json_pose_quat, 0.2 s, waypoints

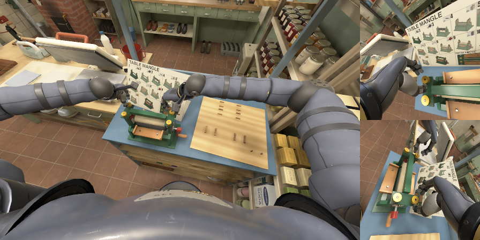R 484 66 243, 0 0 -100, 48 87 0, 36, tips 15 21 125, 24 72 125, 7 72 125, -10 41 66, -22 39 59. L 518 296 242, 0 0 -100, -96 -28 0, 35, tips 15 -22 125, 24 -72 125, 7 -73 125, -9 -40 66, -21 -39 60. Base. Camera 118 4 745, 52 3 -85, 6 -100 0
{"right": {"position": [0.484, 0.066, 0.243], "rotation": [0.001, 0.250, 0.968, -0.001], "gripper": 0.036, "thumb": [0.015, 0.021, 0.125], "index": [0.024, 0.072, 0.125], "middle": [0.007, 0.072, 0.125], "ring": [-0.010, 0.041, 0.066], "little": [-0.022, 0.039, 0.059]}, "left": {"position": [0.518, 0.296, 0.242], "rotation": [0.001, 0.800, -0.600, 0.003], "gripper": 0.035, "thumb": [0.015, -0.022, 0.125], "index": [0.024, -0.072, 0.125], "middle": [0.007, -0.073, 0.125], "ring": [-0.009, -0.040, 0.066], "little": [-0.021, -0.039, 0.060]}, "base": [0.000, 0.000, 0.000]}

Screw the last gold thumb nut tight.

{"right": {"position": [0.484, 0.066, 0.242], "thumb": [0.014, 0.022, 0.124], "index": [0.024, 0.073, 0.125], "little": [-0.022, 0.039, 0.060]}, "left": {"position": [0.518, 0.296, 0.241], "middle": [0.007, -0.073, 0.126]}}
